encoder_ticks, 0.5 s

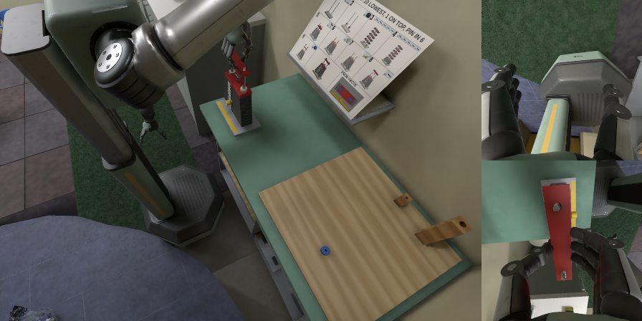R joints 117 6 -108 106 -68 22 10, 431 36 1137, -1 0 -100, -100 -1 1, 24, tips 0 -22 144, 23 20 146, 0 20 146, -23 20 146. L joints 0 27 -107 30 0 6 -90, -21 364 470, -17 -12 -98, 96 -25 -13, 126, tips 0 76 145, 23 -74 147, 0 -74 147, -23 -74 147. Torso joints 858. Base. Camera 103 -677 1701, 23 46 -86, 91 -42 2
3378,2119,822,3259,1277,2302,2160,24,0,-22,144,23,20,146,0,20,146,-23,20,146,2049,2359,834,2386,2046,2115,1029,126,0,76,145,23,-74,147,0,-74,147,-23,-74,147,858,0,0,2048

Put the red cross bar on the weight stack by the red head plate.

3377,2119,821,3259,1277,2300,2160,40,0,-31,144,23,29,146,0,30,146,-23,29,146,2049,2359,834,2386,2046,2115,1029,126,0,76,145,23,-74,147,0,-74,147,-23,-74,147,858,0,0,2048
